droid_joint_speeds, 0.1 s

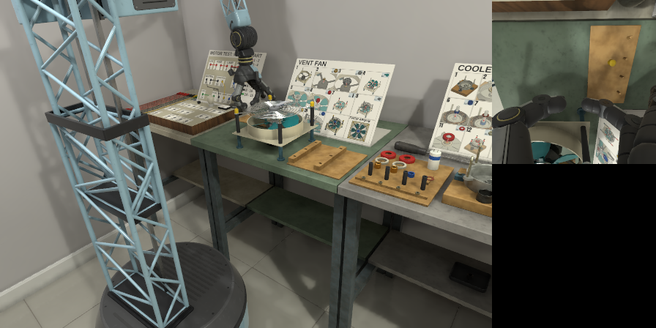R joints -14 71 -21 116 104 20 -90, 546 -50 901, -1 0 -100, 99 -13 -1, 23, tips 0 -24 158, 30 125 157, 0 22 160, -30 125 157. Torso joints 846. Camera -541 -924 1322, 68 58 -45, 61 -79 -8

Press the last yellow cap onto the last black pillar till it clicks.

[0.17, 0.12, 0.26, -0.47, -1.04, -0.22, 1.60, 0.85, 0.000, 0.000, 0.000, 0.000, 0.000, 0.000, 0.000, 0.000, 0.000, 0.000, 0.000, 0.000, -0.001]
